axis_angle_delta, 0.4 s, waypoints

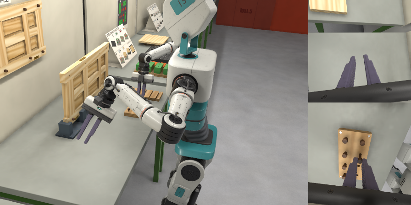R 355 -222 65, 0 26 -97, -100 2 0, 13. L 401 487 215, 40 28 -87, 91 2 42, 23. Base. Camera -90 1496 939, 18 -88 -45, -97 -23 6

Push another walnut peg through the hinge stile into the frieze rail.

right position: 0.0 0.1 2.7; rotation: -0.10 0.91 0.40 0.2; gripper: 0.0
left position: 0.0 0.0 0.0
base: 0.0 0.0 0.0
